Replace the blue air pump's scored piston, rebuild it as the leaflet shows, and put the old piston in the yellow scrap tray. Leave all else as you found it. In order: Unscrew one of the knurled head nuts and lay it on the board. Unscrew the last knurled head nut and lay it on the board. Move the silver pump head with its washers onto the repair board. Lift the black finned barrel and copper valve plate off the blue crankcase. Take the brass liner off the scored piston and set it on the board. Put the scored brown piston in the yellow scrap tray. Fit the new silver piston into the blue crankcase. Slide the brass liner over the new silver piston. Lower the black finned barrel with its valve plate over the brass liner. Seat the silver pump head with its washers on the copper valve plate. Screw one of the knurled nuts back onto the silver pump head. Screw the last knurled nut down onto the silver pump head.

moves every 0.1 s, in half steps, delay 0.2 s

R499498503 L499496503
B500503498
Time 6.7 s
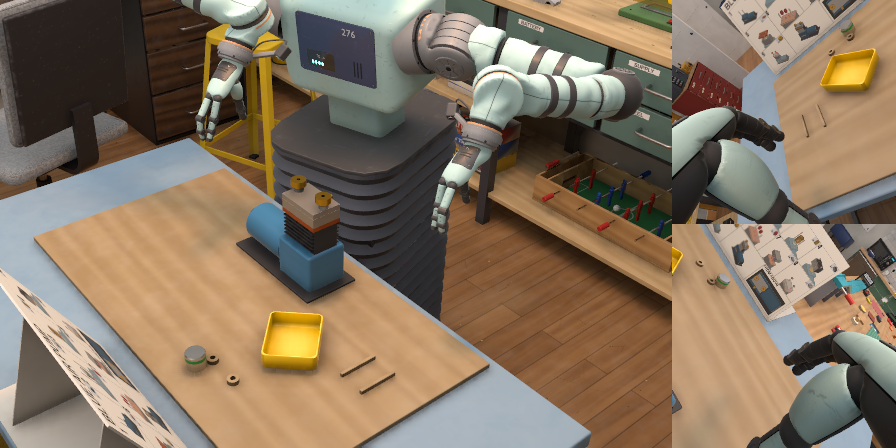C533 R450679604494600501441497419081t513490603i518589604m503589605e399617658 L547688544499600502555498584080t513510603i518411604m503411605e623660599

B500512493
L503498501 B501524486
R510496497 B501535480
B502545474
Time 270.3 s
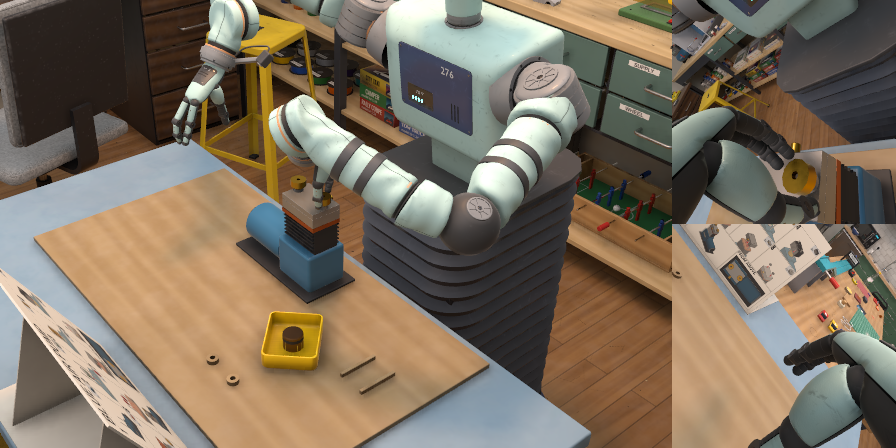C533 R441679598495600502431498427081t512490603i518589604m503589605e447624688 L492687559501600498481498402038t513486604i518436605m503435605e548669511

L509462476500464500500t500508500i500492500m500492500
L515480462500444500500t500513500i500487500m500487500
L519492448500430500500t500517500i500483500m501483500e570518470
L521496441502420499500t500518499i500485500m501482500
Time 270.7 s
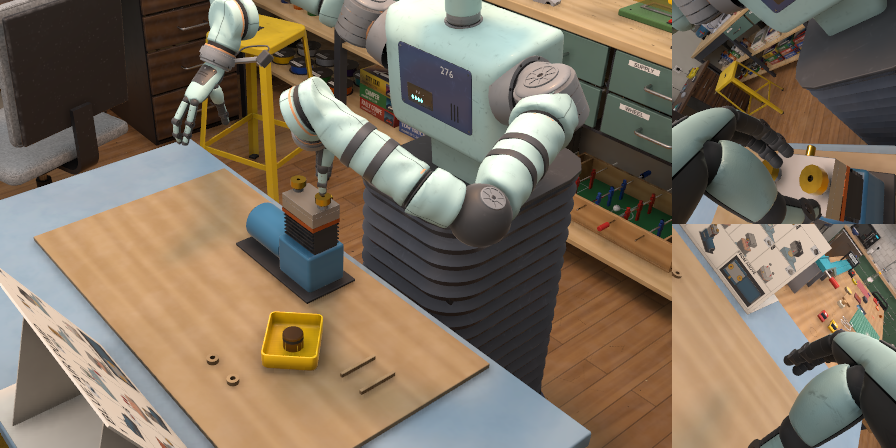C533 R441679598495600502431498427081t512490603i518589604m503589605e447624688 L494679552502600498515498401055t513494605i518426605m503426605e555665506

L521496439503416501500t500514498i500487499
L520496442500416500500
L518496442500416500500t500503499m500497500
L518496442500416500500e574488488
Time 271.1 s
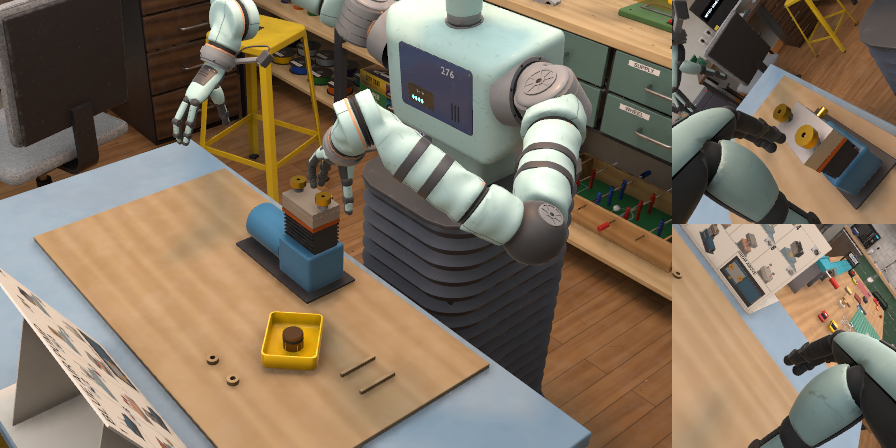C533 R442679598495600502431498427081t512490603i518589604m503589605e447624688 L498679540502600500566499425080t513510603i518411604m504412605e574667500

L520498442500416500500e567484492
L519498440500416500500e559474494
L519496440500416500500e547466496
L518496442500416500500e535464498
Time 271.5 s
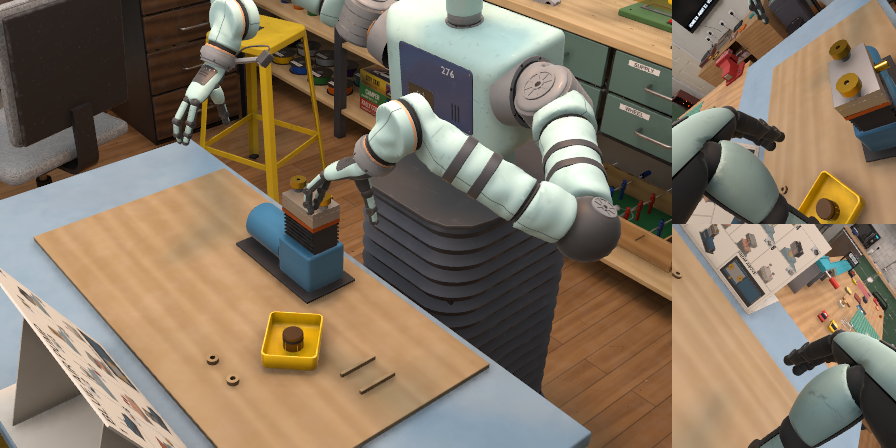C533 R442679598495600502431498427081t512490603i518589604m503589605e447624688 L502679525502600502598499481080t513511603i518412604m504410605e589662498

L516496449500424500500e520468498
L512494458498438501500
L510496472498456501500
L507496481500472500500
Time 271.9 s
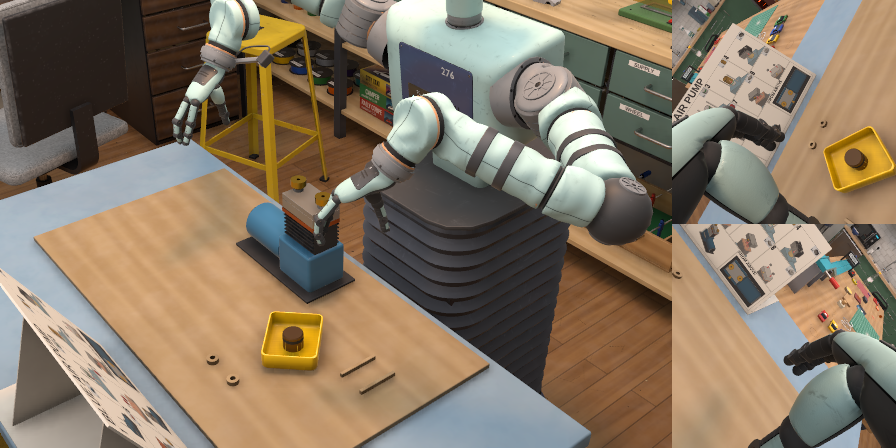C533 R442679598495600502431498427081t512490603i518589604m503589605e447625688 L506678513500600502591499540080t513511603i518412604m504410605e595655497

L506496492499486498500
hold
L501498502500500500500
L501498502
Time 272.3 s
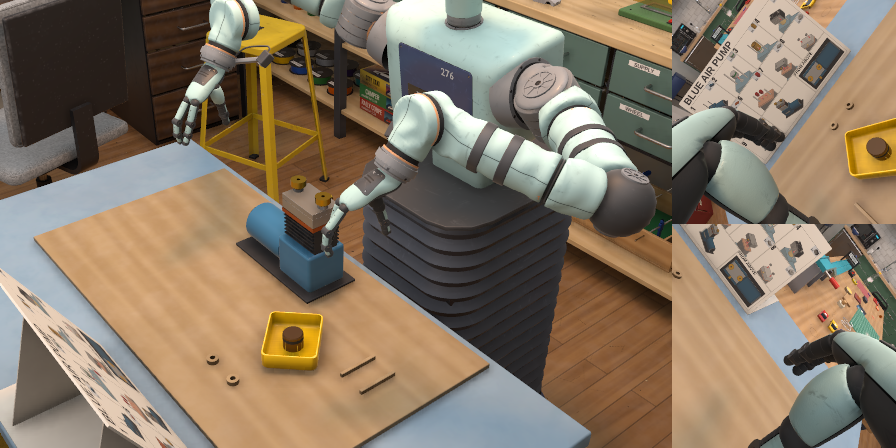C533 R442679598494600502431498427081t512490603i518589604m503589605e447625688 L507678511500600502587499549080t513511603i518412604m504410605e595652497

hold
hold
hold
hold
